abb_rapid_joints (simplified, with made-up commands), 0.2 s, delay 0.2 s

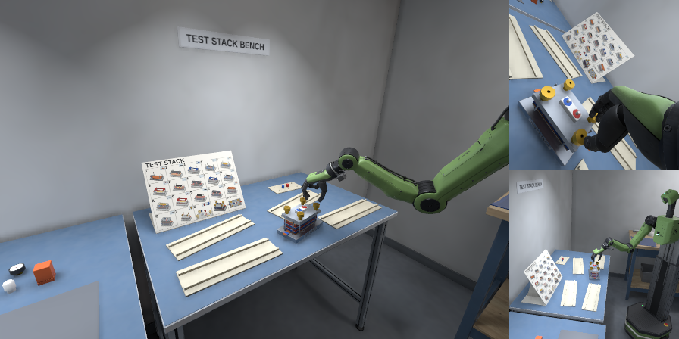R joints 23 14 95 -80 6, 598 -291 139, 3 -17 -99, 98 -18 6, 36, tips 14 21 124, 24 72 125, 6 72 125, -10 40 66. Torso joints 790. Base. Camera 539 613 559, 32 -89 -32, -94 -34 1
MoveAbsJ [22.6,14.4,95.5,-79.5,6.5], v10, fine, tool0;
g_MoveTo 36.0;
Set_thumb [14.5,21.1,124.4];
Set_index [24.4,72.2,124.9];
Set_middle [6.1,72.1,125.4];
Set_ring [-9.8,40.1,66.1];
Set_torso [789.6];
Set_base [0.0,0.0,0.0];

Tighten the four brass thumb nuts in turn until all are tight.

MoveAbsJ [19.9,12.6,95.9,-77.6,-7.7], v100, fine, tool0;
g_MoveTo 36.4;
Set_thumb [14.7,20.5,124.0];
Set_index [25.2,72.6,125.2];
Set_middle [5.6,72.2,125.3];
Set_ring [-9.8,40.1,65.5];
Set_base [0.1,0.0,0.0];
